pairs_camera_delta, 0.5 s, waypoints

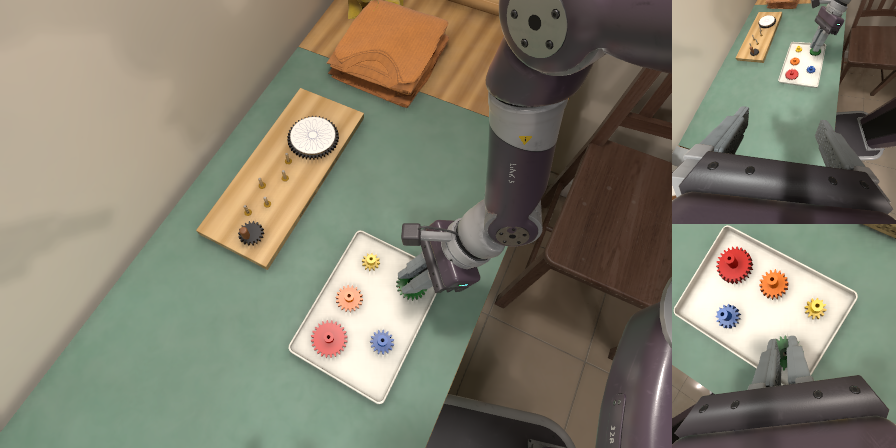R 121 92 711, -43 47 77, -19 -88 43, 15. L -96 337 349, 12 -37 92, 91 42 5, 94. Base. Camera 1542, -5 -43 -90

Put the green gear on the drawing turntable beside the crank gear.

R: position x=-41 y=-31 z=-24 rotation rx=+0.0 ry=+0.2 rz=-0.4 grip=-14 | L: position x=+1 y=+0 z=+0 | base forward=+0 left=+0 turn_left=+0.0
